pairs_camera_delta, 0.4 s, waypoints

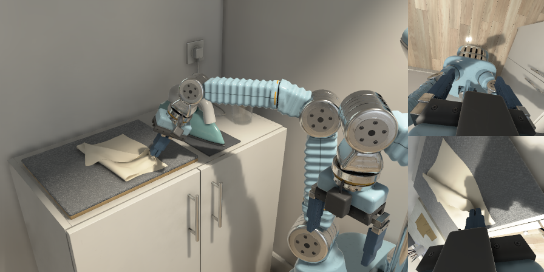R -137 41 1108, -51 73 45, 84 31 45, 2. L 231 174 664, 0 88 48, -66 -36 66, 94. Camera 1428, 0 -88 -48

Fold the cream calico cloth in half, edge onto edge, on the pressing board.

R: position x=+0 y=+0 z=+0 rotation rx=+0.0 ry=+0.0 rz=-0.1 grip=-2 | L: position x=+0 y=+0 z=+0 rotation rx=+0.0 ry=-0.1 rz=+0.1
